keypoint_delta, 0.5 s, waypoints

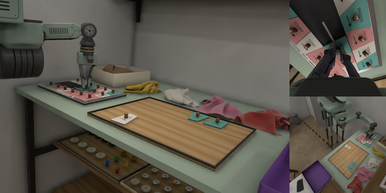R -256 274 1135, -1 100 0, 91 1 41, 11. Base. Camera 319, 3 26 96, 100 -9 0

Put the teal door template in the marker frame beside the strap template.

R500502501504501502496500498 B500500500
